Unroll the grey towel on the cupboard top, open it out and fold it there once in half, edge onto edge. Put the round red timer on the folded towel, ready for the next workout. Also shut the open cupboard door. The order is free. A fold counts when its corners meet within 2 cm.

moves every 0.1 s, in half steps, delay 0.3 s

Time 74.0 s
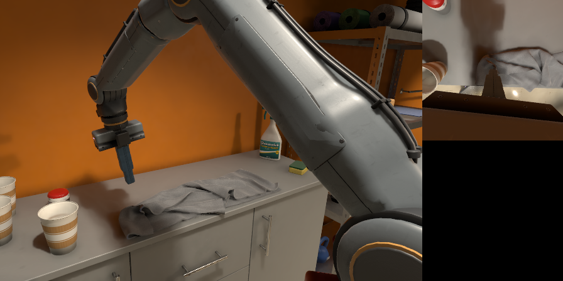C517 R449592442512599511582484555000e504476364

R556424567497500510500
R554426569497500510500
R556426569499500510500
R553430563499500510500
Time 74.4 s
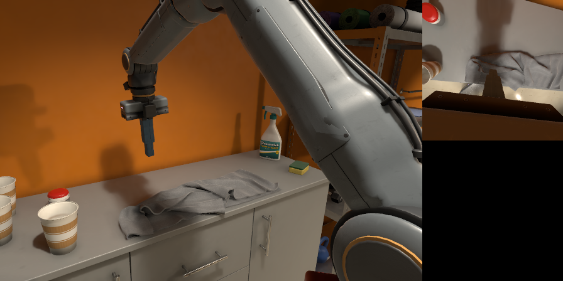C517 R460575457504600509582492556000e515472368

R531456538
R510486515
hold
hold
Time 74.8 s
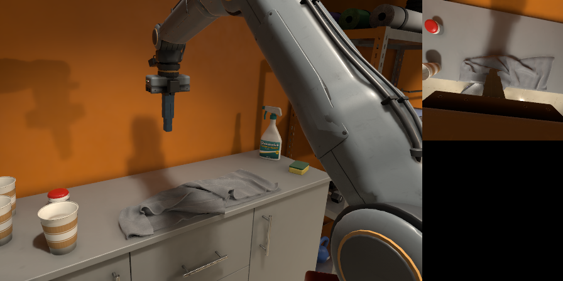C517 R472560472496600507583499556000e523472373

hold
R498506500e500506500
R498518500e498518500
R498534500e496530499
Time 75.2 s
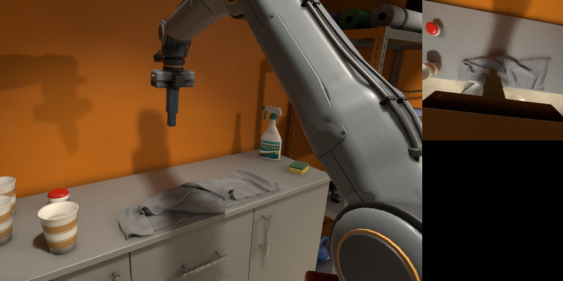C517 R473558473495600507583500556000e523473374

R500544500e494536499
R500552500e494538501
R500552500e494538501
R498544500e496536499
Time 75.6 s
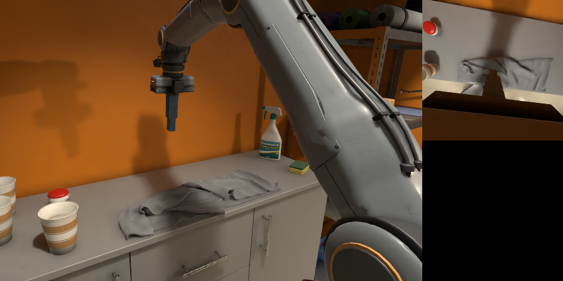C517 R473563474495600507583500556000e523477374

R500540500e496536499
R500542500e496536499
R500540500e496536499
R500538498e496536499
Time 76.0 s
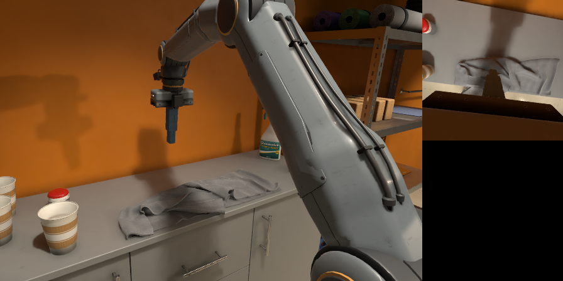C517 R473574474495600508583500556000e521485374

R500540498e496536499
R502540500e496536499
R502542500e496536499
R502540500e496536499
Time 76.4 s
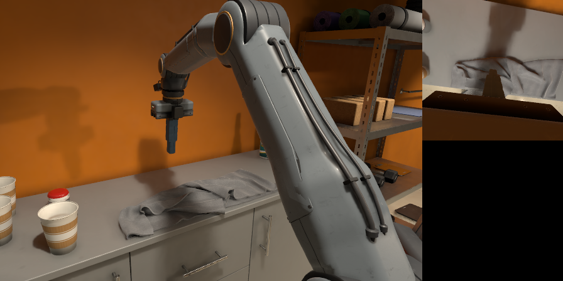C517 R473582474495600507583500556000e520492374

R502532500e496536499
R502518500e498526498
hold
R502500500
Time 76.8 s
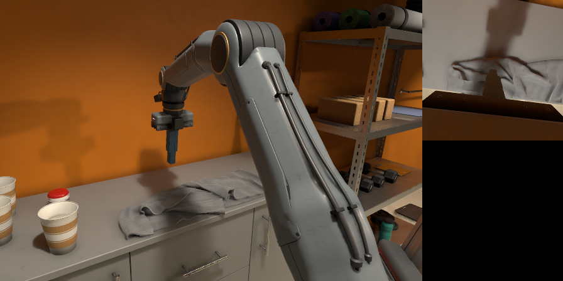C517 R473591474495600507583500556000e519500373

hold
hold
R554500511496518501540
R608500522494536499500
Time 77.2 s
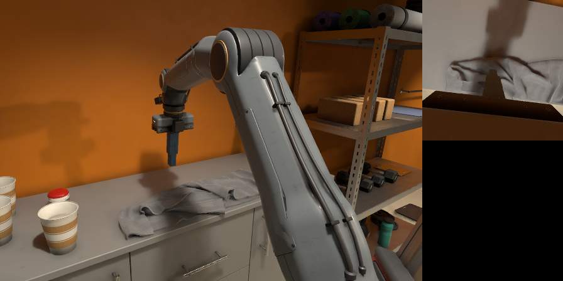C517 R473592474495600507583500556000e519503373

R633498528494542499500
R625498525494542497500
R629500527494544497500
R627504527494542497500
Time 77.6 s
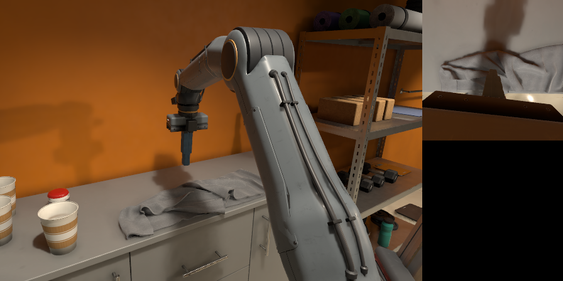C517 R488593477496600505591501542000e523503374

R629510529494542499500
R625516531496542499500
R623520532498540498500
R624522534500540498500
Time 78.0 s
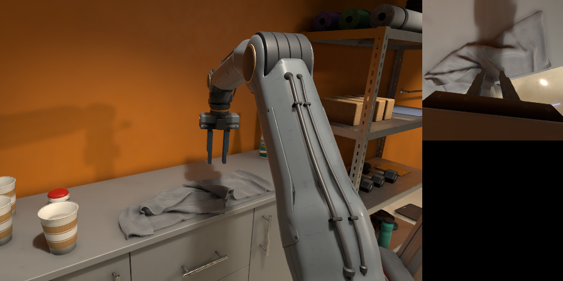C517 R515593483499600501599501511040e533504378

R624528534500540498500
R620528534500538498500
R622528536500538498500
R613526531502536500500
